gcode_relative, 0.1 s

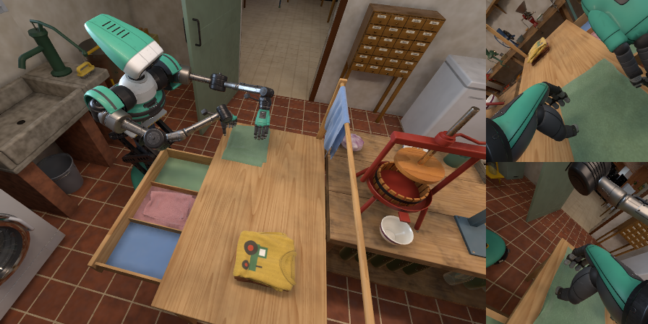R 527 139 893, 0 0 -100, -34 94 0, 50, tips 15 14 124, 21 79 125, 4 80 125, -13 80 122, -28 82 110. L 689 208 892, 0 0 -100, -34 94 0, 49, tips 15 -15 125, 21 -79 126, 4 -80 125, -13 -80 122, -27 -81 109. Base. Camera 1047 -648 1732, -29 58 -76, 86 50 5

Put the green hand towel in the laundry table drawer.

T1 G91 G1 X0.0 Y0.0 Z0.0 A0.0 B0.0 C0.0 S49.6
T2 G91 G1 X0.0 Y0.0 Z0.0 A0.0 B0.0 C0.0 S49.7
M100 (base) 4.9 13.3 -0.9
